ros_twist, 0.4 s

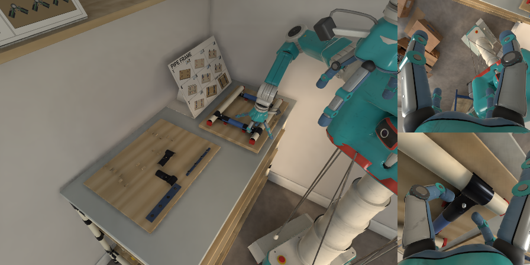R 172 -481 847, 8 -8 -99, 92 39 4, 41, tips 0 -27 111, 97 0 108, 0 27 111, -97 0 108. L 417 -18 1391, 0 0 -100, 0 -100 0, 126, tips 0 73 123, 73 0 123, 0 -73 123, -73 0 123. Base. Camera 772 130 1616, -32 -64 -70, -89 45 0

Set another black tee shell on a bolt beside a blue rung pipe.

right_twist: {linear: {x: 0.002, y: -0.002, z: 0.111}, angular: {x: 0.17, y: 0.16, z: 0.00}}
right_gripper: {position: 0.041}
right_thumb: {thumb_x: 0.000, thumb_y: 0.000, thumb_z: 0.000}
right_index: {index_x: 0.000, index_y: 0.000, index_z: 0.000}
right_middle: {middle_x: 0.000, middle_y: 0.000, middle_z: 0.000}
right_ring: {ring_x: 0.000, ring_y: 0.000, ring_z: 0.000}
left_twist: {linear: {x: 0.000, y: 0.000, z: 0.000}, angular: {x: 0.00, y: 0.00, z: 0.00}}
left_gripper: {position: 0.126}
left_thumb: {thumb_x: 0.000, thumb_y: 0.000, thumb_z: 0.000}
left_index: {index_x: 0.000, index_y: 0.000, index_z: 0.000}
left_middle: {middle_x: 0.000, middle_y: 0.000, middle_z: 0.000}
left_ring: {ring_x: 0.000, ring_y: 0.000, ring_z: 0.000}
cmd_vel: {linear: {x: 0.000, y: 0.000}, angular: {z: 0.000}}
